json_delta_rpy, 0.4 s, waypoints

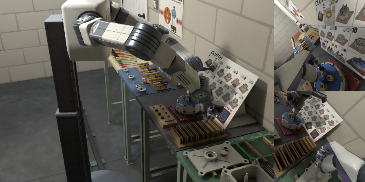R 567 -297 1021, 0 0 -100, 71 70 0, 10, tips 15 34 124, 23 59 125, 6 59 126, -10 40 66, -21 39 59. L 540 40 978, 0 -1 -100, 3 -100 1, 2, tips 15 -35 124, 16 -61 126, 7 -43 74, -10 -40 66, -21 -39 60. Base. Camera 290 -1412 1746, -2 89 -46, 100 1 -2

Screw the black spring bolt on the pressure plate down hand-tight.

{"right": {"position": {"x": -0.3, "y": 0.3, "z": 0.5}, "thumb": {"thumb_x": 0.8, "thumb_y": 0.5, "thumb_z": 0.0}, "ring": {"ring_x": -0.1, "ring_y": 0.1, "ring_z": -0.5}, "little": {"little_x": 0.6, "little_y": 0.1, "little_z": -0.5}}, "left": {"position": {"x": 1.0, "y": 0.2, "z": 0.8}, "rotation": {"roll": 0.3, "pitch": -0.3, "yaw": -29.0}, "grip": 0.00, "thumb": {"thumb_x": 2.0, "thumb_y": -17.5, "thumb_z": -7.3}, "index": {"index_x": 3.0, "index_y": 18.8, "index_z": -8.0}, "middle": {"middle_x": 0.0, "middle_y": 0.0, "middle_z": -3.0}, "ring": {"ring_x": 0.0, "ring_y": 0.0, "ring_z": -3.0}, "little": {"little_x": 1.0, "little_y": 0.0, "little_z": -3.2}}}
